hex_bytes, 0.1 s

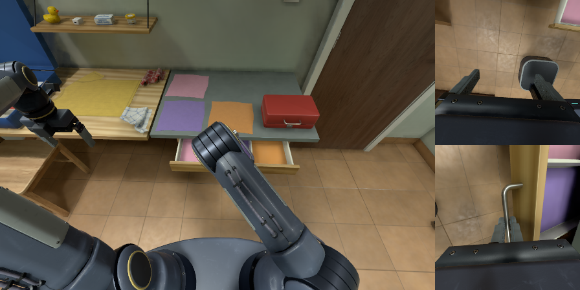R 83 821 451, 1 88 47, 2 -47 88, 10. L -458 463 370, 0 100 0, 100 0 0, 110. Base. Head 0 52. Camera 1536, 0 79 61, 100 0 0

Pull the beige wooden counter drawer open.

8027E17EF800800800FFF800800800800800800000800800800800800
